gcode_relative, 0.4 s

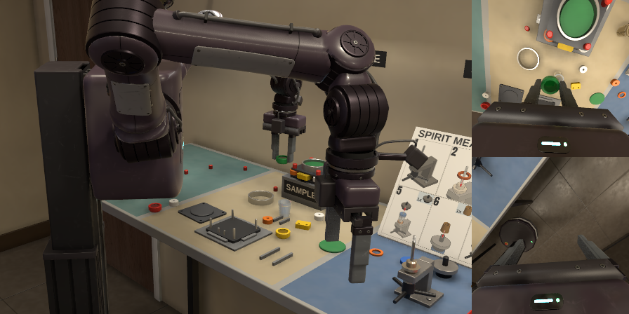R 365 -498 1118, 0 0 -100, 0 -100 0, 110. L 422 245 1021, -1 1 -100, 76 -65 -1, 37. Base. Camera 136 -1169 1485, 10 95 -31, 99 -11 1

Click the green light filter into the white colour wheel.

T1 G91 G1 X-1.6 Y1.6 Z1.3
T2 G91 G1 X-1.5 Y1.5 Z0.3 A0.0 B0.0 C0.0 S0.0
M100 (base) -54.9 16.0 9.7
